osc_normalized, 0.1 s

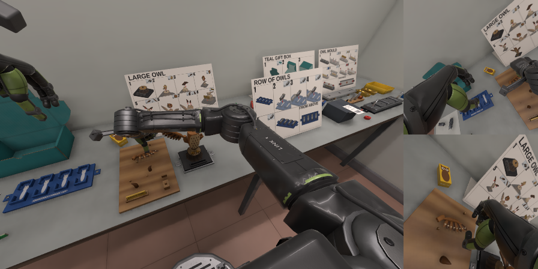R 562 23 68, 0 -11 -99, 99 -11 1, 22, tips 16 20 106, 17 72 107, 6 44 74, -10 41 65, -21 39 59. L 500 199 321, 0 0 -100, -100 0 0, 41, tips 15 -19 124, 24 -75 125, 7 -75 125, -10 -40 66, -21 -39 59. Base. Camera 100 -29 504, 68 -27 -68, -37 -93 0

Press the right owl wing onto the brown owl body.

[0.000, 0.000, -0.027, 0.000, 0.000, 0.000, 0.52, 0.003, -0.010, 0.002, 0.000, 0.017, 0.004, 0.000, 0.002, 0.018, 0.000, 0.000, 0.015, -0.001, -0.003, 0.008, 0.000, 0.000, 0.000, 0.000, 0.000, 0.000, 0.15, 0.000, 0.000, 0.000, 0.000, 0.000, 0.000, 0.000, 0.000, 0.000, 0.000, 0.000, 0.000, 0.000, 0.000, 0.000, 0.000, 0.000, 0.000]
